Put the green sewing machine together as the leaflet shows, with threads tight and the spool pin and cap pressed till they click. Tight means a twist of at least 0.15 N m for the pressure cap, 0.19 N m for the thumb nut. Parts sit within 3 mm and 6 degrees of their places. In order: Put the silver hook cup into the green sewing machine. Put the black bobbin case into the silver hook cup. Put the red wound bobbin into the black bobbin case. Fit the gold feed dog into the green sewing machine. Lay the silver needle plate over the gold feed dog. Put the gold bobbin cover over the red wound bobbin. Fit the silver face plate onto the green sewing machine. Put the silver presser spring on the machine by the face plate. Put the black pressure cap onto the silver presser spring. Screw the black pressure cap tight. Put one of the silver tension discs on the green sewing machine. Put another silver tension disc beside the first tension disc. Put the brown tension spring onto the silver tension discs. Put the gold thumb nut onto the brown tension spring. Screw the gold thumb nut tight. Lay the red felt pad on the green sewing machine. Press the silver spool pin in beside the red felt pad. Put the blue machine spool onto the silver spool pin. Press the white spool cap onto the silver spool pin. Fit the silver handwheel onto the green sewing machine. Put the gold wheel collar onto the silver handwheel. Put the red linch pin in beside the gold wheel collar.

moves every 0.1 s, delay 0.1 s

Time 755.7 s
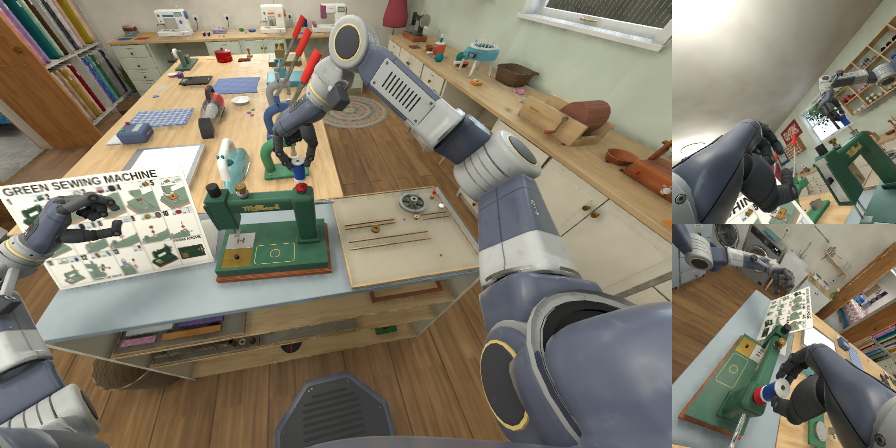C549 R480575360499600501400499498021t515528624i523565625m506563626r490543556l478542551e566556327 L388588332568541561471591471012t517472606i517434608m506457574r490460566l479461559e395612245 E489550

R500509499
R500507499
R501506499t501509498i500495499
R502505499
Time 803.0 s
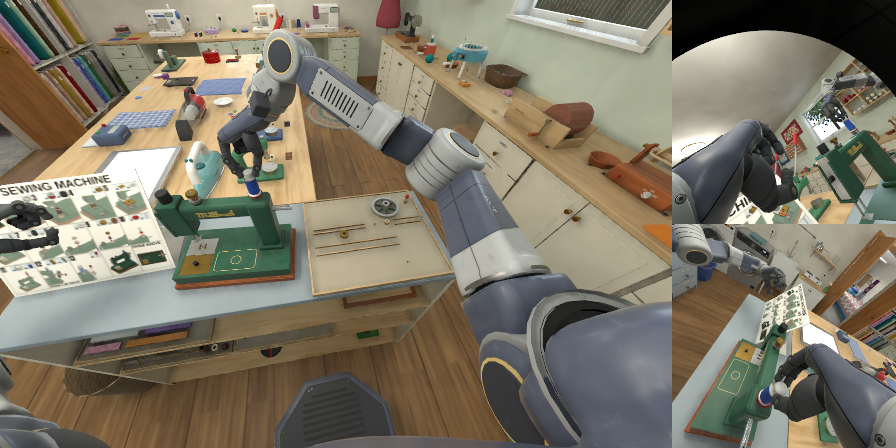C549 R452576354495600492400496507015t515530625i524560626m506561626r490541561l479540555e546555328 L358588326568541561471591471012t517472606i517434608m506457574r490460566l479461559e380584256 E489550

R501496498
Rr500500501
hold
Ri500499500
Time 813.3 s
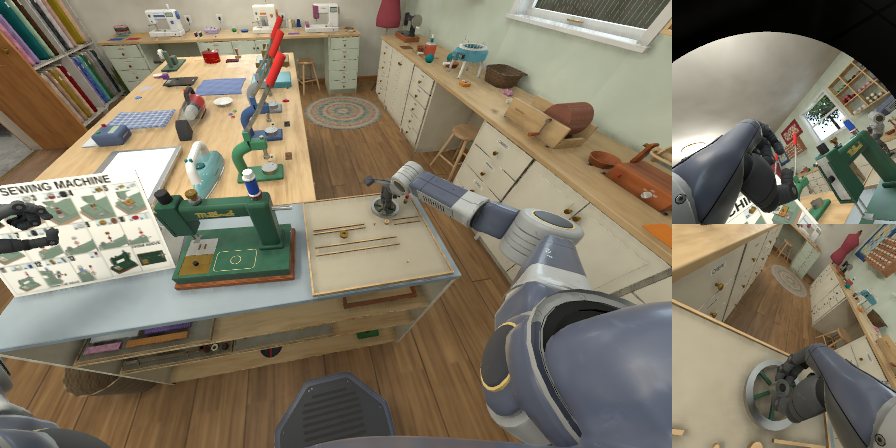C549 R548647400499600499507501600018t515530624i524562625m507562625r490540563l479539557e593583311 L358588326568541561471591471012t517472606i517434608m506457574r490460566l479461559e380584256 E489550

Ri498492498l500500498
Rt501516495r500500497l500500498
hold
Rr500501497l500501498
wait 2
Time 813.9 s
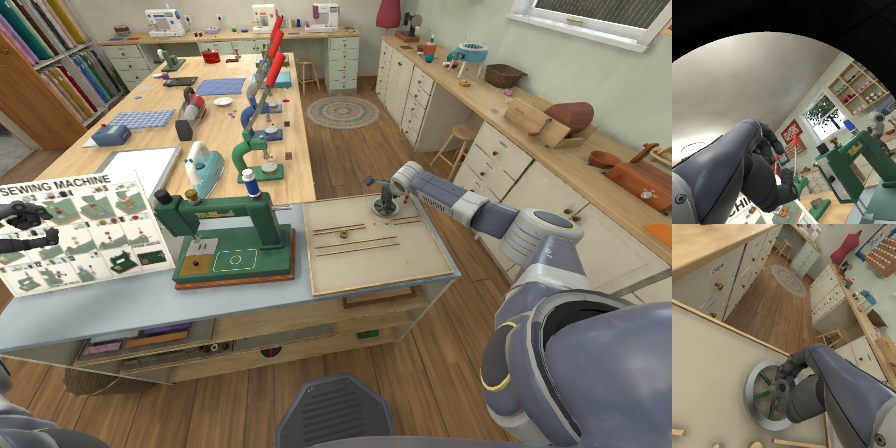C549 R548647400499600499507501600018t515530624i524562625m507562625r490541558l479540553e593583310 L358588326568541561471591471012t517472606i517434608m506457574r490460566l479461559e380584256 E489550

R500497499r499501498l500501498e499495503
R500494499
R500489499t501517495i499491497m499491497
R501486499t502519494i499490497m499490496r500502499l500501499
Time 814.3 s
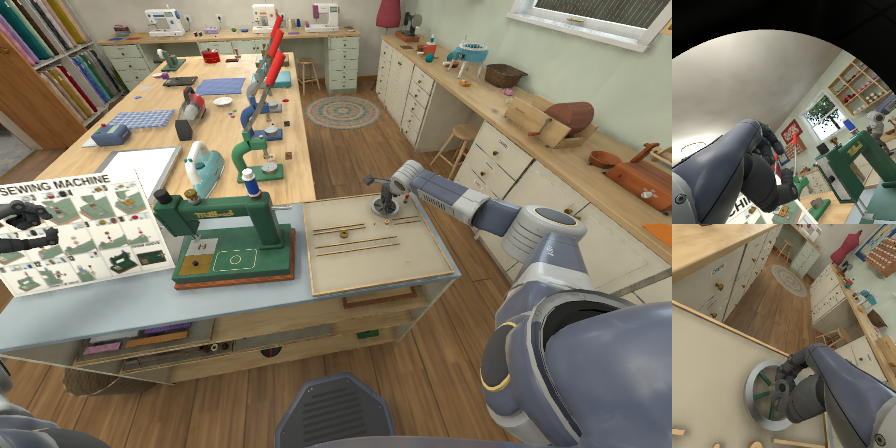C550 R547645400499600499507501600018t515530624i524562625m507562625r490542556l478541551e593581311 L358588326568541561471591471012t517472606i517434608m506457574r490460566l479461559e380584256 E489550

R501483499t502522493i498489497m499489496
R502482499t502523492i498489496m499488495
R501483499
R501485499i498488496
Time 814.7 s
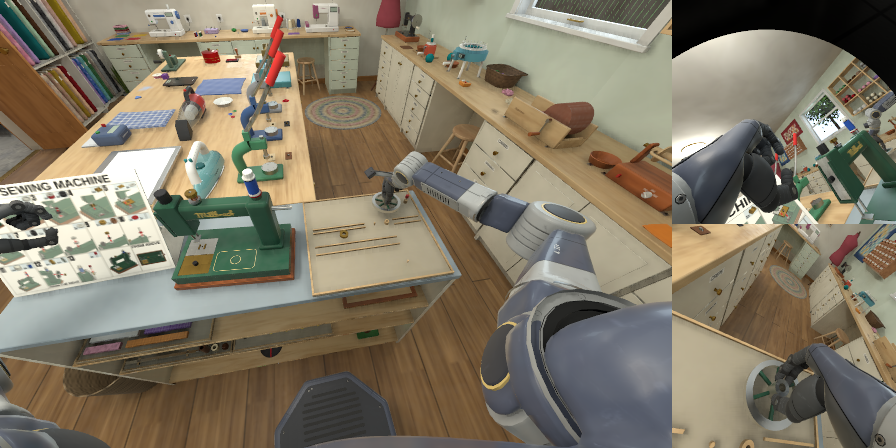C549 R548639400499600499507501600017t515530624i524562625m506562625r490543556l478542551e594579311 L358588326568541561471591471012t517472606i517434608m506457574r490460566l479461559e380584256 E489550

R500491499
hold
hold
hold
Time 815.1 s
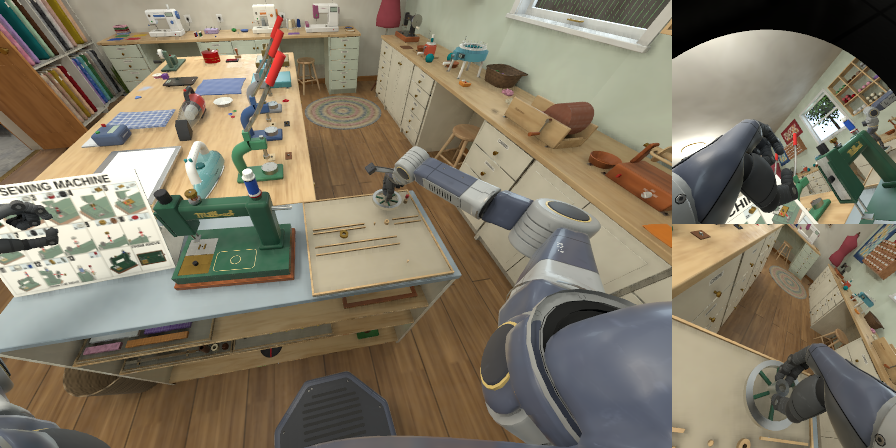C549 R548637400499600499507501600017t515530624i524562625m505562625r490543556l478542551e595577311 L358588326568541561471591471012t517472606i517434608m506457574r490460566l479461559e380584256 E489550

hold
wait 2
R499493498500501501500
R497488496499502502500
R496481495497502504500e500491502
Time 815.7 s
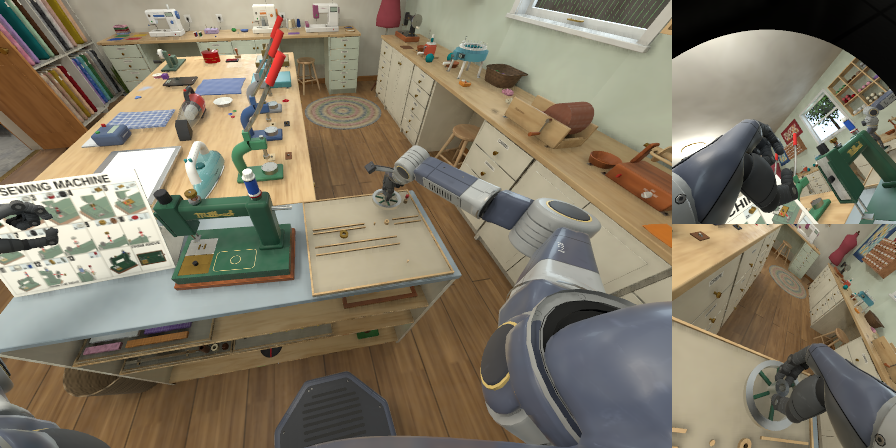C550 R547634399498600499508502600017t515530624i524562625m505562625r490543556l478542551e595576311 L358588326568541561471591471012t517472606i517434608m506457574r490460566l479461559e380584256 E489550

R496477494496503506500e501489502
R493476494495504509500e500491502
R491478492494505510500
R489484490493506511500
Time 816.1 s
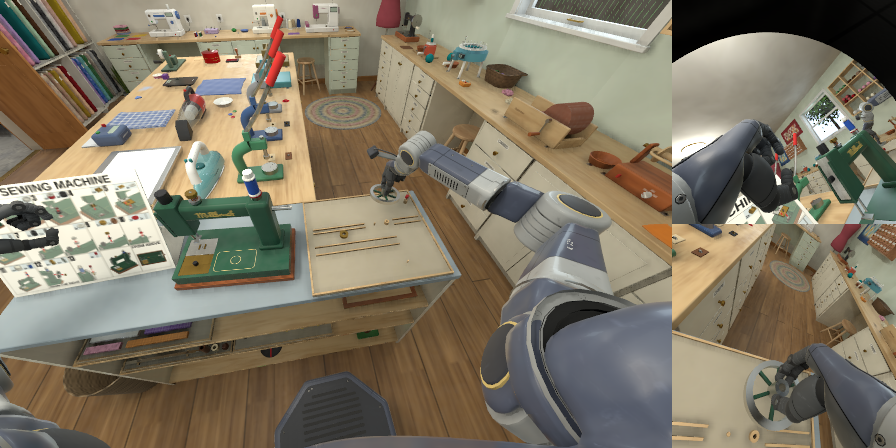C549 R543625397485599492513510599017t515530624i524562625m505562625r490543556l478542551e596573311 L358588326568541561471591471012t517472606i517434608m506457574r490460566l479461559e380584256 E489550

R488490488493506513500
R487493487492506513500
R487494487492506513500
R487494486492506513500t501522492
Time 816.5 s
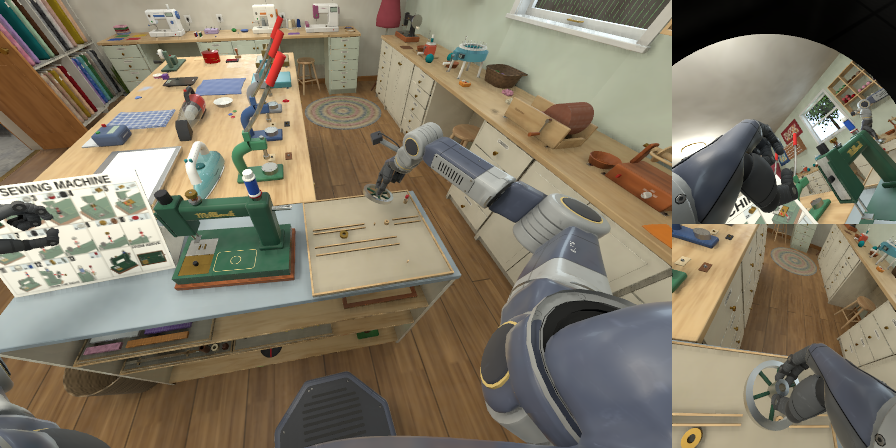C549 R537622392468593484519523596017t515530624i524562626m505562625r490543556l478542551e596575311 L358588326568541561471591471012t517472606i517434608m506457574r490460566l479461559e380584256 E489550

R488493486492507513500e501505498
R487493486492507513500e501504498
R486493487493506513500
R485494487493506513500
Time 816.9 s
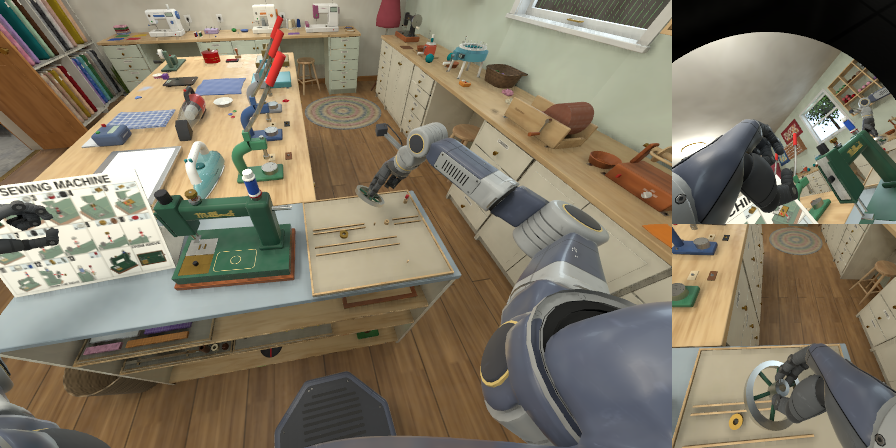C549 R529619385446581477522539589017t515530624i524562626m505562626r490543556l478542551e597578309 L358588326568541561471591471012t517472606i517434608m506457574r490460566l479461559e380584256 E489550

R485494487492506513500
R486494486492506513500
R487494486492506512500
R487494486492506512500
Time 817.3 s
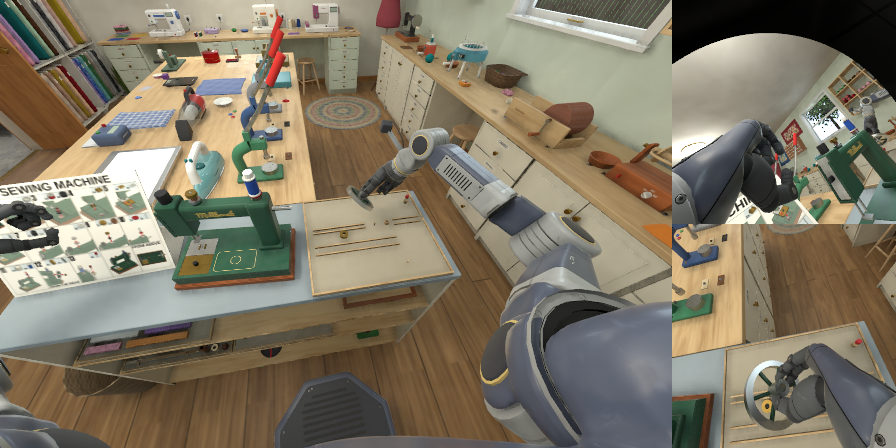C549 R522617380430567474521554582017t515530624i524562626m505562626r490543556l478542551e597584307 L358588326568541561471591471012t517472606i517434608m506457574r490460566l479461559e380584256 E489550

R487494486492506513500
R487494485493506513500e502512492
R487493484493507513500e502512492
R487493485492507513500e500514492
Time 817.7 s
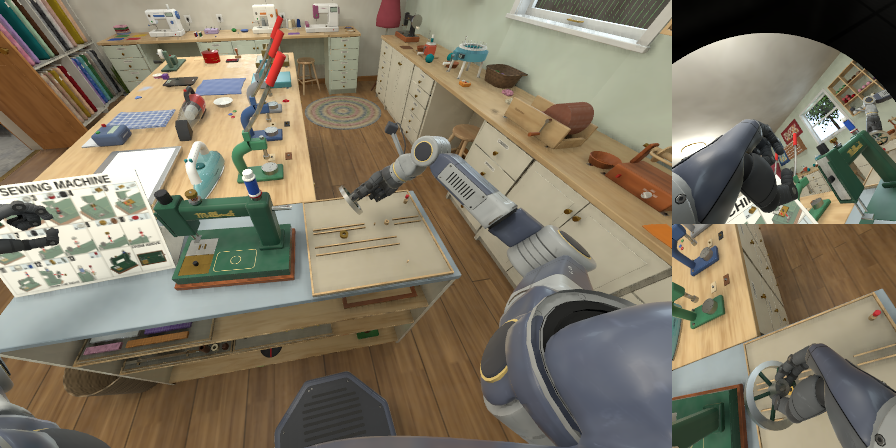C549 R515614374416549476517566573017t514530624i524562626m505562626r490543556l478542551e598589303 L358588326568541561471591471012t517472606i517434608m506457574r490460566l479461559e380584256 E489550

R486494486492506513500e498515492
R485494486492506513500e498515491
R485494486492506513500e497516491
R486494486493506513500e497518489
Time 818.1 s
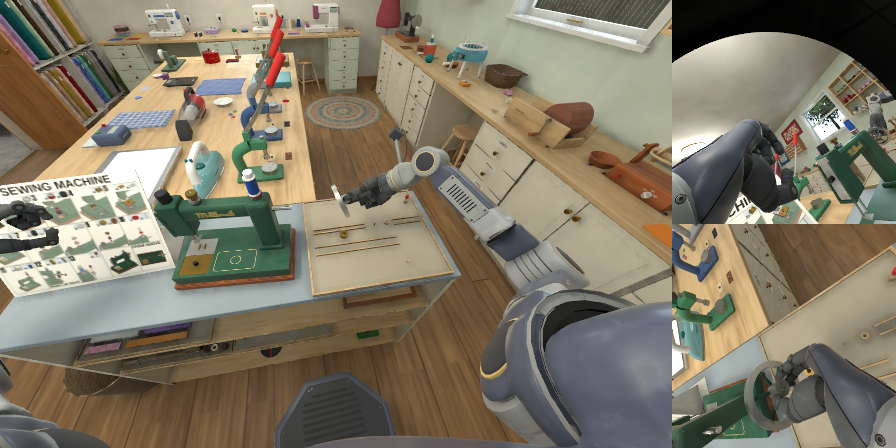C549 R509611369407531479511576564017t514531624i524562626m505562626r490543556l478542551e598594300 L358588326568541561471591471012t517472606i517434608m506457574r490460566l479461559e380584256 E489550

R488495486493506513500e496518488
R487495486492506513500e496518487
R485495486492506513500t503521493i498487495m501488495e494517488
R480497486494505511500e492516491
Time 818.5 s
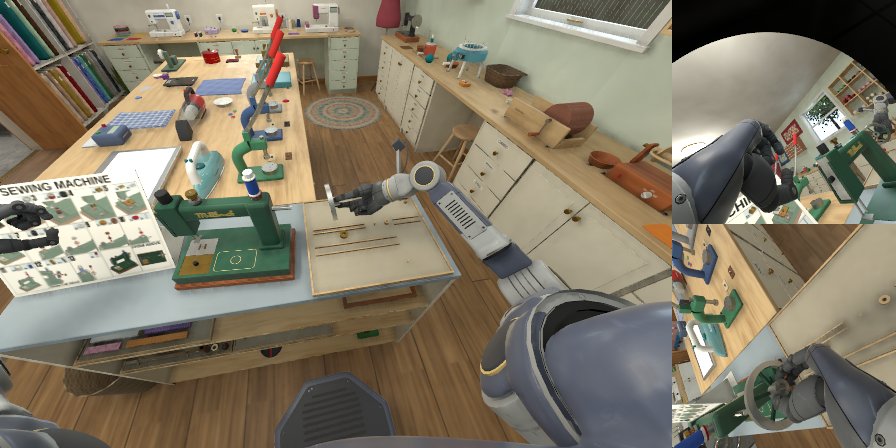C549 R502608364402510486501584554017t514531624i524562626m505562626r490543556l478542551e596602295 L358588326568541561471591471012t517472606i517434608m506457574r490460566l479461559e380584256 E489550

R475498486496503508500e491513496
R469498488497502505500e489506505
R468498492
R472499493
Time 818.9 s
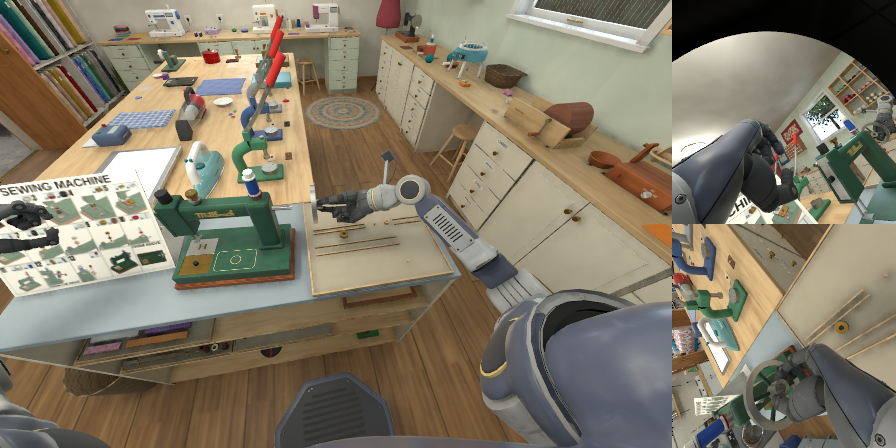C549 R490607359400499490494587549017t514530624i525561625m507562626r490543556l478542551e592608293 L358588326568541561471591471012t517472606i517434608m506457574r490460566l479461559e380584256 E489550

R479500494
R487499495
R493498497
hold
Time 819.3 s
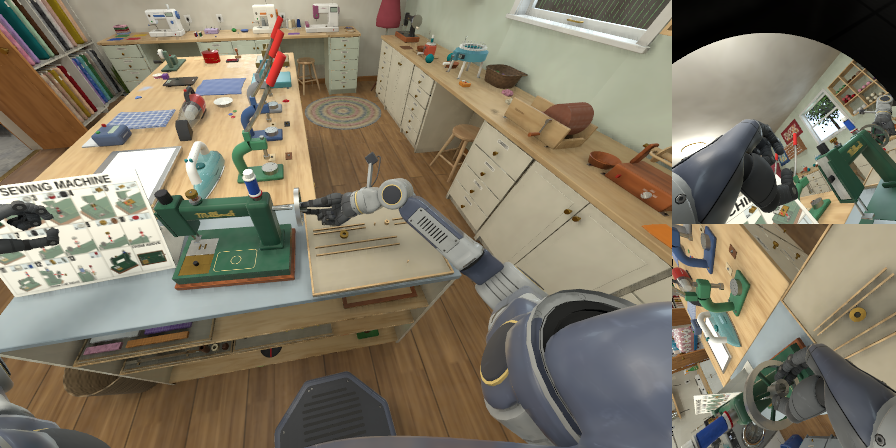C549 R481608357400499490495587549017t514530624i525561625m507562626r490543556l478542551e588608297 L358588326568541561471591471012t517472606i517434608m506457574r490460566l479461559e380584256 E489550

R501498499501500500500
hold
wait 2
Rt504522493
hold
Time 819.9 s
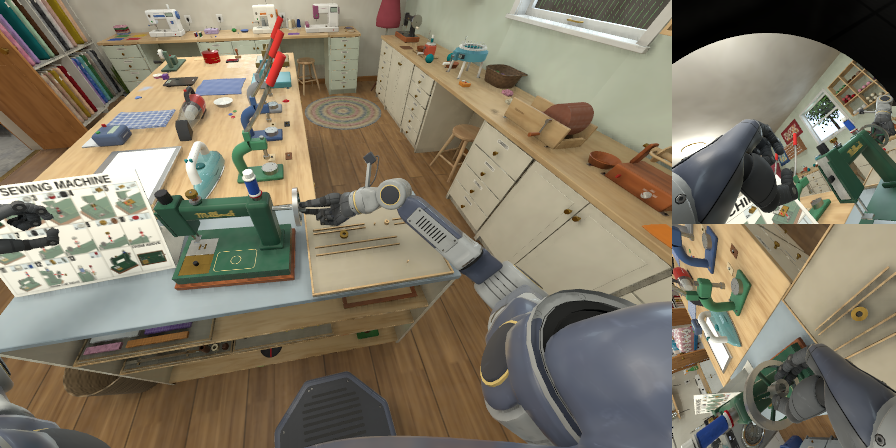C549 R481607357400500490495587549017t514530624i525561625m507562626r490543556l478542551e588607297 L358588326568541561471591471012t517472606i517434608m506457574r490460566l479461559e380584256 E489550

hold
R501499499
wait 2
R500499499
R499499499500501501500
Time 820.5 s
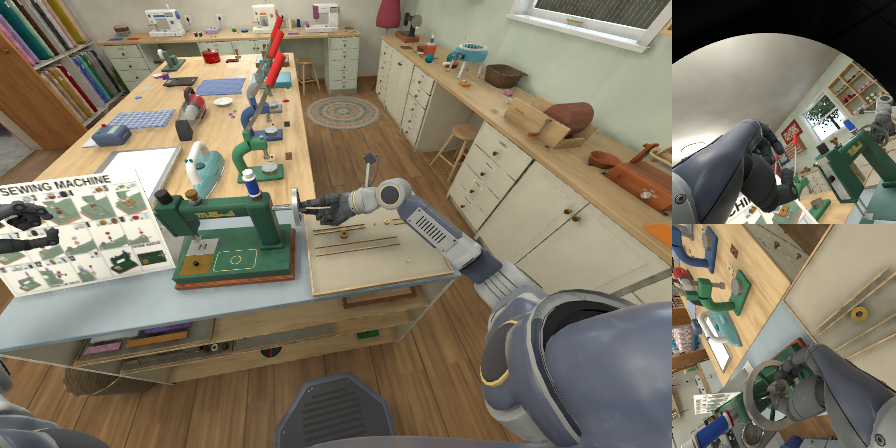C549 R480607357400500490495587549017t515530624i525561625m507562626r490543556l478542551e588607297 L358588326568541561471591471012t517472606i517434608m506457574r490460566l479461559e380584256 E489550

hold
R499498498500501502500
R499498497
hold
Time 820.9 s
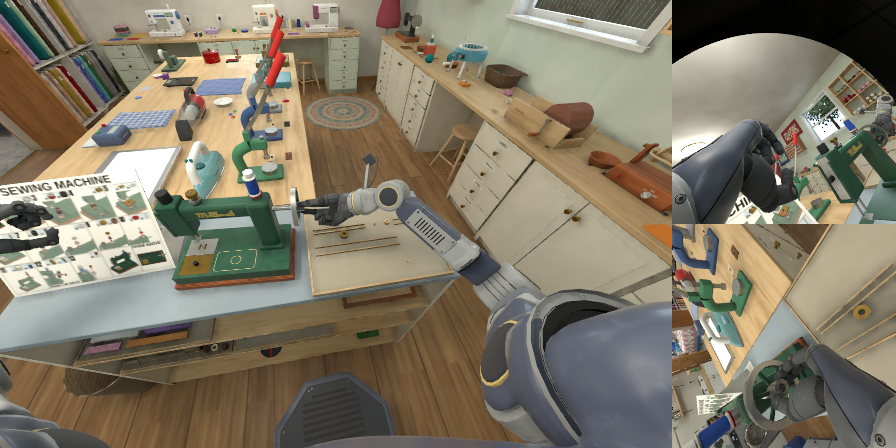C549 R479607357400498492494587549017t515530624i525561625m507562626r490543556l478542551e587608297 L358588326568541561471591471012t517472606i517434608m506457574r490460566l479461559e380584256 E489550

R500499498500500501500t505522493
hold
hold
hold
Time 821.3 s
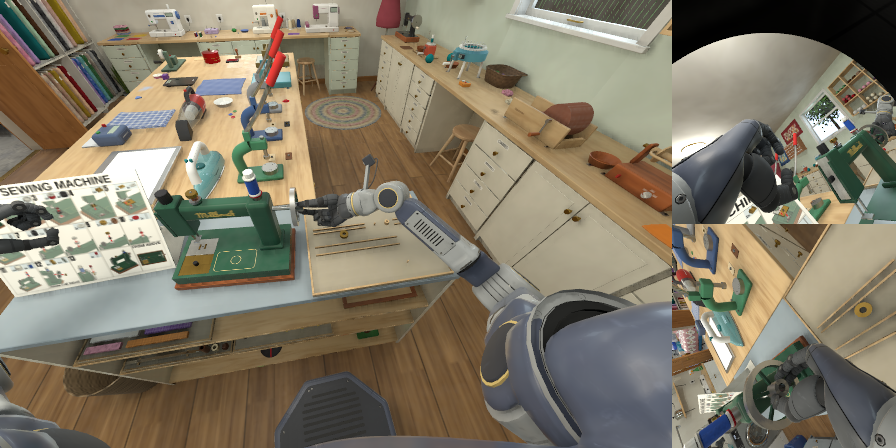C549 R479607357400497492493587549017t517530624i525562625m507562626r490543556l478542551e587609296 L358588326568541561471591471012t517472606i517434608m506457574r490460566l479461559e380584256 E489550

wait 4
Rt502521492
hold
hold
hold
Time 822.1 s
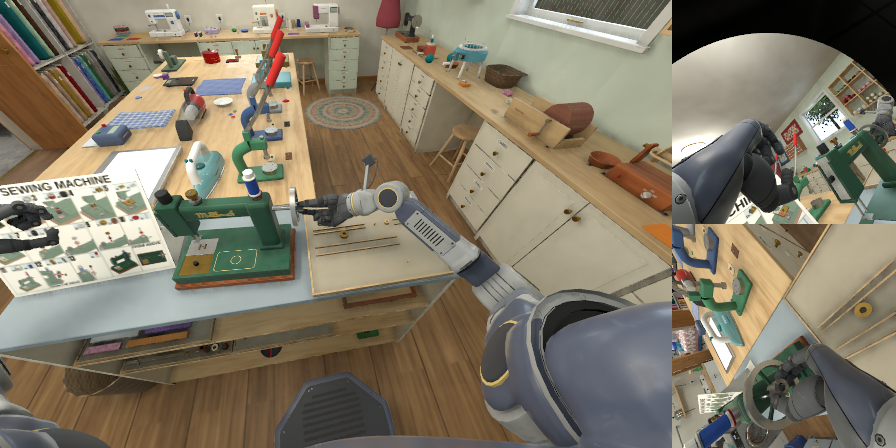C549 R479607357400497492493587549017t516530624i525562625m507562626r490543556l478542551e587609296 L358588326568541561471591471012t517472606i517434608m506457574r490460566l479461559e380584256 E489550

R501499498
hold
hold
hold
hold
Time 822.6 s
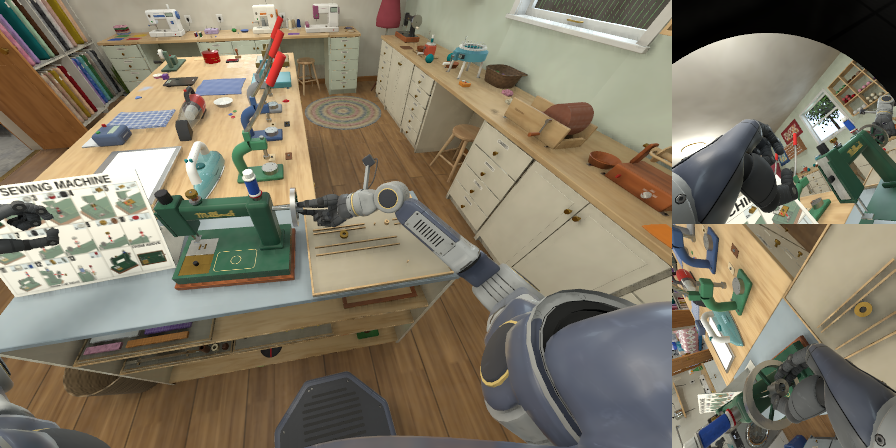C549 R479607356400497492493587549017t516530624i525562625m507562626r490543556l478542551e587609296 L358588326568541561471591471012t517472606i517434608m506457574r490460566l479461559e380584256 E489550

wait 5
R501498498
R500498498
R499499499
hold
R499498499
R498498498
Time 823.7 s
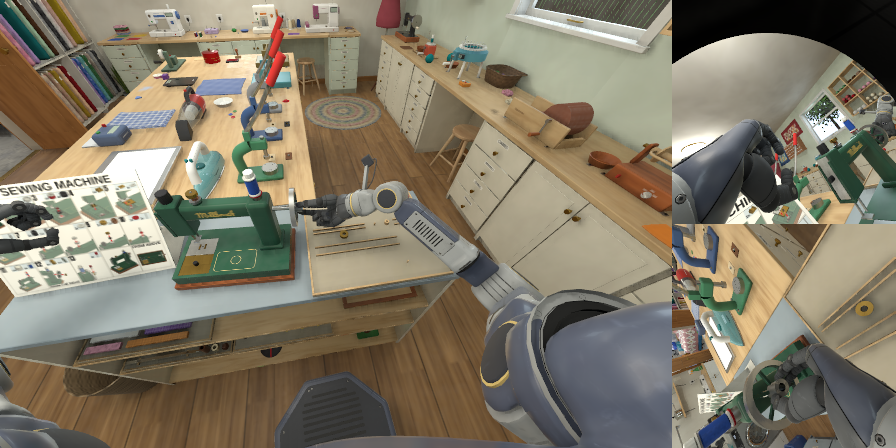C549 R478607356400497492494587549017t516530624i525562625m507562626r490543556l478542551e587609297 L358588326568541561471591471012t517472606i517434608m506457574r490460566l479461559e380584256 E489550

hold
hold
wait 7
Rt502521493i497486495
hold
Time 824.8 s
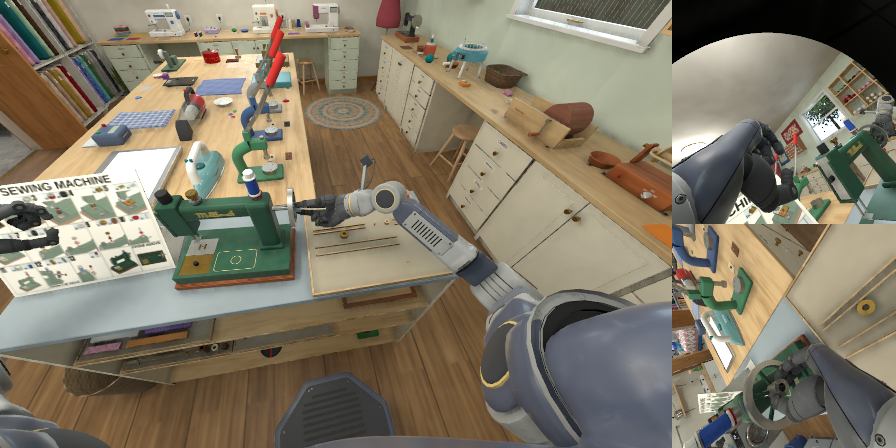C549 R478607356400497492494587549017t516530624i525562625m507562626r490543556l478542551e586609297 L358588326568541561471591471012t517472606i517434608m506457574r490460566l479461559e380584256 E489550

R502498499
hold
hold
hold
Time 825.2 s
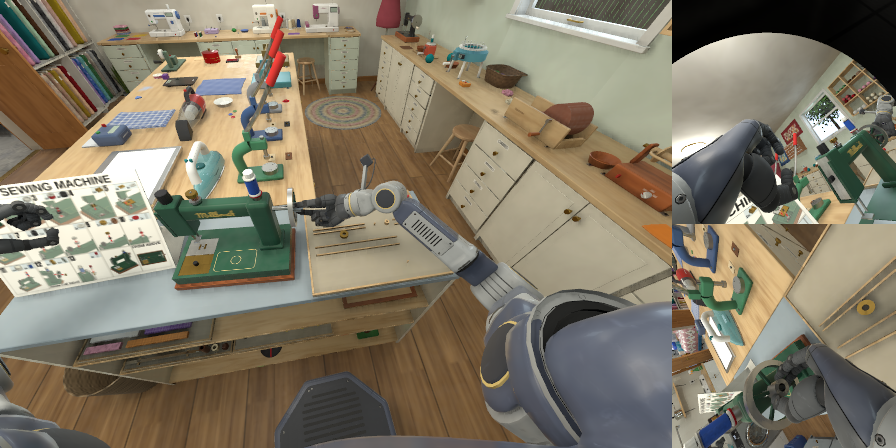C549 R478607356400497492494587549017t516530624i525562625m507562626r490543556l478542551e587609297 L358588326568541561471591471012t517472606i517434608m506457574r490460566l479461559e380584256 E489550

R499498498
R497498498
R494498498e498496506
R492499497
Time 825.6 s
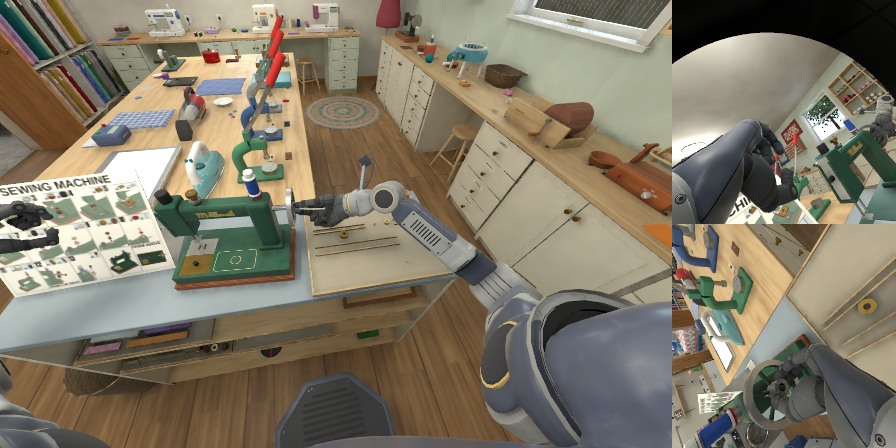C549 R476607356400497492494587549017t516530624i525562625m507563626r490543556l478542551e586609297 L358588326568541561471591471012t517472606i517434608m506457574r490460566l479461559e380584256 E489550

R491499497
R491499497
R491499497
R491499496
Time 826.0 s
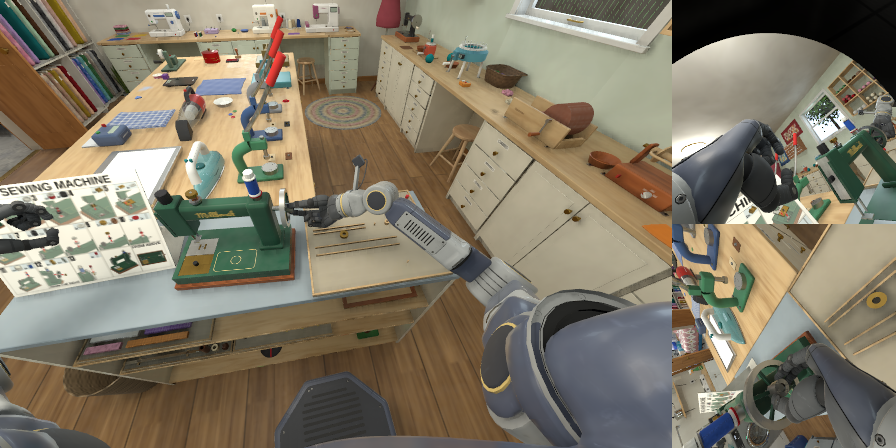C549 R472607355400497492493587549017t516530624i525562625m507563626r490543556l478542551e584608300 L358588326568541561471591471012t517472606i517434608m506457574r490460566l479461559e380584256 E489550

R491499496
R491499496
R493499496
R495499496
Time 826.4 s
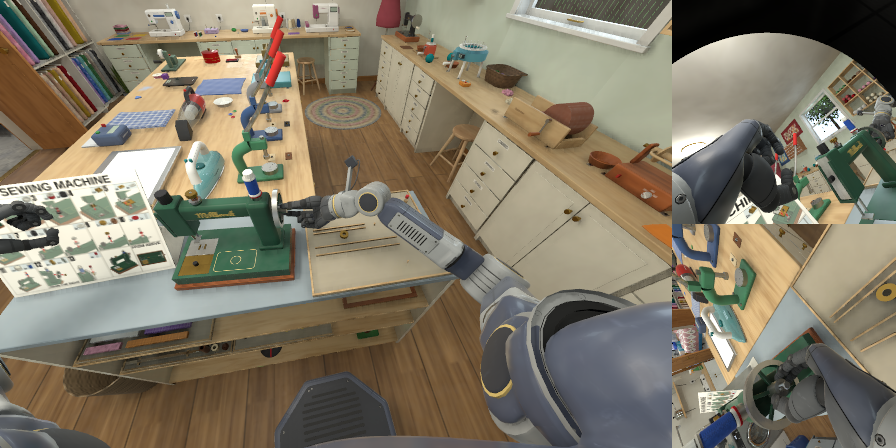C550 R468607355400497492494587549017t516530624i525562625m507562626r490543556l478542551e582608301 L358588326568541561471591471012t517472606i517434608m506457574r490460566l479461559e380584256 E489550

R497499497
hold
R501499497
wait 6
R500499497
R498499497
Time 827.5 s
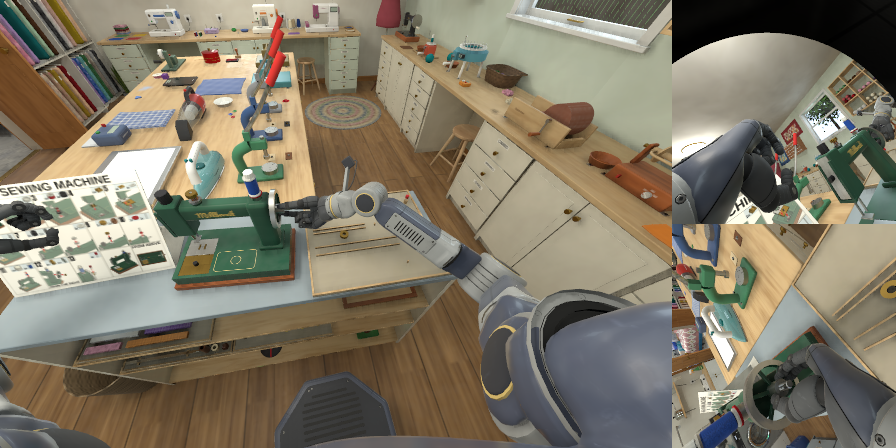C550 R467607355400497492494587549017t516530624i525562625m507562626r490543556l478542551e581608302 L358588326568541561471591471012t517472606i517434608m506457574r490460566l479461559e380584256 E489550

R498499497
R498499498
R498499498
R497499497
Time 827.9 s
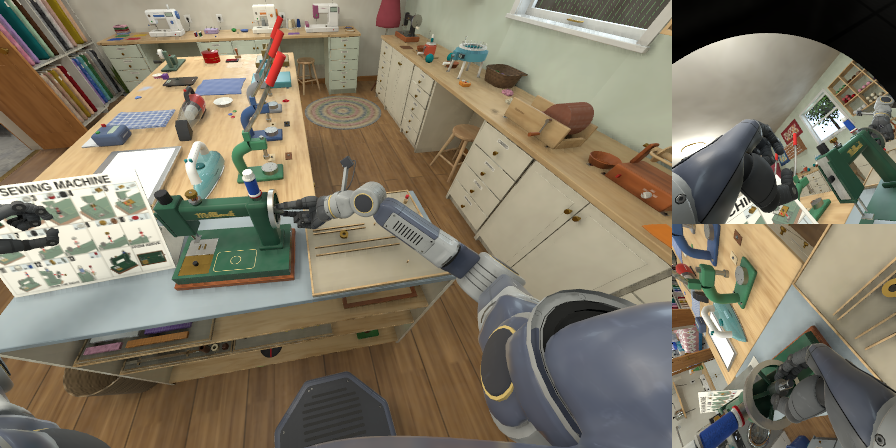C549 R466607355400497492494587549017t516530624i525562625m507562625r490543556l478542551e580608303 L358588326568541561471591471012t517472606i517434608m506457574r490460566l479461559e380584256 E489550

hold
hold
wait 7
R500499498
R501499498
